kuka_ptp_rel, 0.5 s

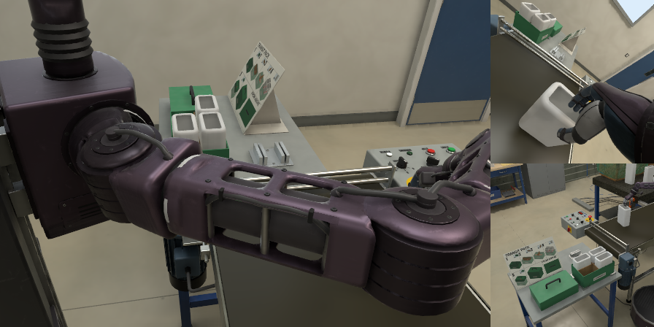R joints 102 62 -105 81 121 -58 -47, 553 -309 203, 0 1 -100, 55 84 1, 40, tips 13 13 104, 18 65 105, 4 66 105, -10 65 103, -23 68 92. Torso joints 716. Base. Camera 1 -562 621, 47 70 -54, 84 -54 3

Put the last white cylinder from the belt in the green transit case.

PTP_REL {A1 -6.05, A2 -0.68, A3 0.50, A4 -1.53, A5 -0.29, A6 4.40, A7 -2.88}
GRIP(24.4)
SET_thumb({thumb_x 0.1, thumb_y 6.2, thumb_z 0.1})
SET_index({index_x 0.0, index_y -4.9, index_z 0.0})
SET_middle({middle_x 0.0, middle_y -5.9, middle_z 0.0})
SET_ring({ring_x 0.0, ring_y -4.6, ring_z 0.0})
SET_little({little_x 0.0, little_y -5.3, little_z 0.0})
